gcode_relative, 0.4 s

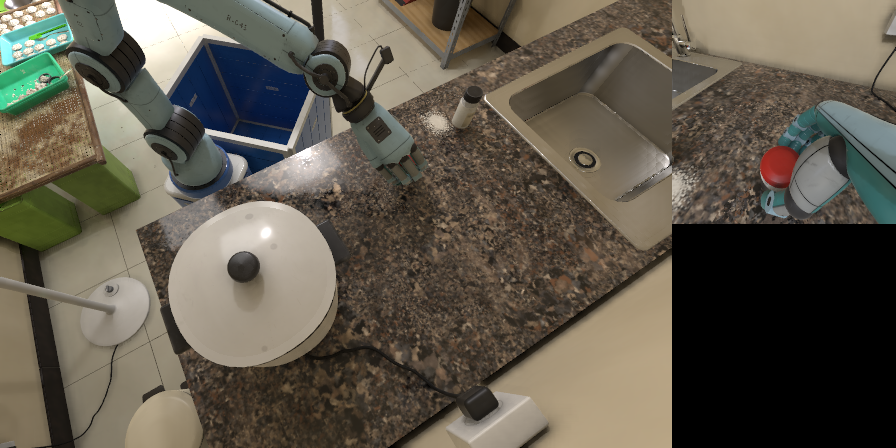R 258 649 55, -33 33 -88, 71 71 0, 64, tips 18 13 148, 25 95 149, 5 96 149, -14 96 145, -33 96 130. Camera 713 623 649, -39 -13 -91, -26 96 -3

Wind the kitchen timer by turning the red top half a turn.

G91 G1 X-1.1 Y1.2 Z-0.8 A0.0 B0.0 C0.0 S53.9
M100 (thumb) -0.2 7.0 0.0
M100 (index) 0.0 -3.7 0.1
M100 (middle) 0.0 -1.9 0.2
M100 (ring) 0.0 -5.9 0.0
M100 (little) 0.0 -5.0 0.1
